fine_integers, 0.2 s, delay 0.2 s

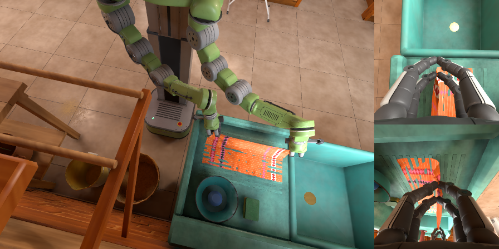R 436 367 119, 12 35 -93, -99 2 -11, 0, tips 19 -3 147, 18 7 148, -18 5 148, -18 -6 148. L 438 770 121, 0 46 -89, 100 0 0, 0, tips 18 5 148, 18 -5 149, -18 -6 148, -18 9 148. Camera 790 251 938, -40 -3 -91, -21 98 6
43579,36719,11875,-19748,19765,2416,0,1874,-300,14665,1842,745,14826,-1842,468,14768,-1842,-575,14766,43834,76983,12124,-19592,-19540,-4689,0,1844,510,14767,1842,-511,14863,-1842,-623,14840,-1842,854,14801

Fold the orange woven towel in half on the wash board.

44036,36760,12157,-19670,19648,2240,30,1857,1060,14034,1842,-1485,13747,-1842,-1574,13697,-1842,1446,13780,44280,76986,12367,-19508,-19483,-4857,0,1844,-1003,14010,1842,1728,13598,-1842,1633,13659,-1842,-1316,13713
